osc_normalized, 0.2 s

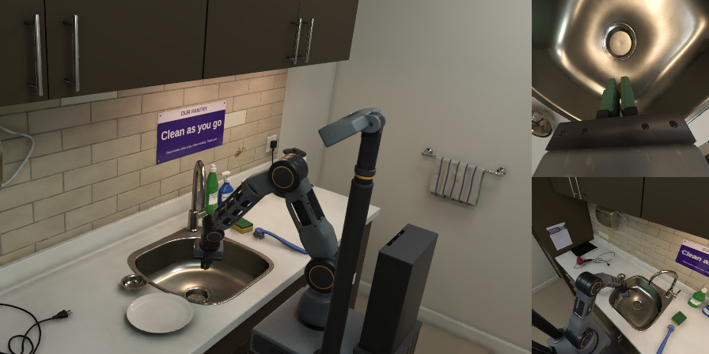R 499 29 953, 31 -24 -92, -73 -68 -7, 7. Camera -461 1254 1888, 49 -80 -36, -82 -56 11

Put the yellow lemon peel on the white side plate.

[-0.034, 0.219, 0.083, -0.013, -0.010, 0.222, 0.83]
